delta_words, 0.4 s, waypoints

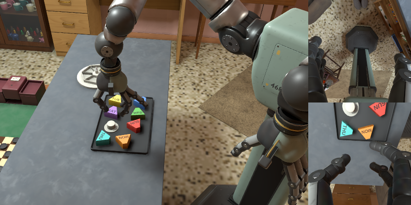R -108 642 688, 0 100 0, 100 0 7, 112, tips 0 -26 145, 23 26 147, 0 103 128, -23 26 147. L 263 521 369, 0 100 0, -70 0 71, 126, tips 0 76 145, 23 -74 147, 0 -74 147, -23 -74 147. Base. Camera 836, 2 67 75, 100 -4 0

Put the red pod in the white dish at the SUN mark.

R right 29 down 54 away 35 ccw 26 open 1t500500500i500500500m500500500r500500500 L right 0 tipaway 0
